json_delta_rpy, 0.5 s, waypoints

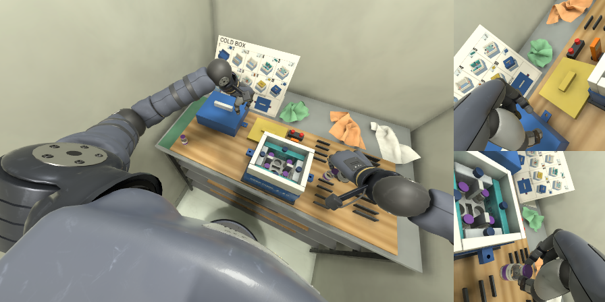R 446 -188 202, 27 -25 -93, 76 65 5, 7, tips 15 31 124, 16 63 125, 7 45 63, -10 42 57, -22 42 51. L 564 190 195, -3 2 -100, -91 41 3, 15, tips 15 -25 125, 15 -68 125, 6 -44 74, -10 -40 66, -22 -39 60. Base. Camera 109 31 683, 44 23 -87, 45 -89 0

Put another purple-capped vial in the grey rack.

{"right": {"position": {"x": 21.1, "y": 117.8, "z": 29.8}, "rotation": {"roll": -0.1, "pitch": -1.8, "yaw": 1.2}, "grip": 0.00, "thumb": {"thumb_x": 1.2, "thumb_y": 14.2, "thumb_z": -4.5}, "index": {"index_x": 1.6, "index_y": -12.5, "index_z": -4.3}, "middle": {"middle_x": 0.0, "middle_y": 0.1, "middle_z": -0.1}, "ring": {"ring_x": -0.3, "ring_y": 0.2, "ring_z": -0.1}, "little": {"little_x": 0.6, "little_y": -0.8, "little_z": 0.6}}, "left": {"position": {"x": 26.9, "y": 39.7, "z": 3.8}, "rotation": {"roll": -1.0, "pitch": -1.3, "yaw": 4.8}, "thumb": {"thumb_x": 0.1, "thumb_y": 0.1, "thumb_z": 0.0}, "index": {"index_x": -0.1, "index_y": 0.6, "index_z": -0.1}, "middle": {"middle_x": -0.1, "middle_y": -0.1, "middle_z": -0.1}, "ring": {"ring_x": 0.0, "ring_y": 0.0, "ring_z": 0.2}, "little": {"little_x": 0.4, "little_y": -0.1, "little_z": -0.5}}, "base": {"forward": 0.1, "left": 0.0, "turn_left": 0.0}}
